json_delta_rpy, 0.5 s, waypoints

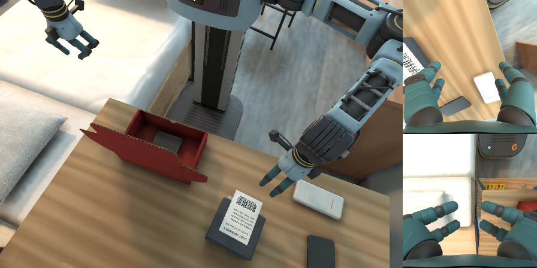R 381 -310 165, 0 -1 -100, 0 100 -1, 32, tips 19 -25 109, 19 24 109, -19 24 109, -19 -24 109. L 494 369 101, 0 -1 -100, -88 47 0, 101, tips 19 59 131, 19 -58 131, -19 -58 131, -19 58 132. Base. Camera 759 211 699, -44 -13 -89, -36 93 4

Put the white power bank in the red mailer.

{"right": {"position": {"x": 0.0, "y": 0.4, "z": -0.1}, "rotation": {"roll": -0.1, "pitch": 0.0, "yaw": 0.0}, "thumb": {"thumb_x": 0.0, "thumb_y": -0.1, "thumb_z": 0.0}, "index": {"index_x": 0.0, "index_y": -0.3, "index_z": -0.7}, "middle": {"middle_x": 0.0, "middle_y": -0.4, "middle_z": -0.7}, "ring": {"ring_x": 0.0, "ring_y": 0.0, "ring_z": -0.1}}, "left": {"position": {"x": -4.7, "y": 135.8, "z": -18.6}, "rotation": {"roll": 0.2, "pitch": -0.2, "yaw": 23.6}, "thumb": {"thumb_x": 0.0, "thumb_y": 0.2, "thumb_z": 0.0}, "index": {"index_x": 0.0, "index_y": -0.4, "index_z": 0.5}, "middle": {"middle_x": 0.0, "middle_y": -0.9, "middle_z": 0.6}, "ring": {"ring_x": 0.0, "ring_y": 0.3, "ring_z": -0.1}}, "base": {"forward": -0.1, "left": 0.0, "turn_left": 0.0}}
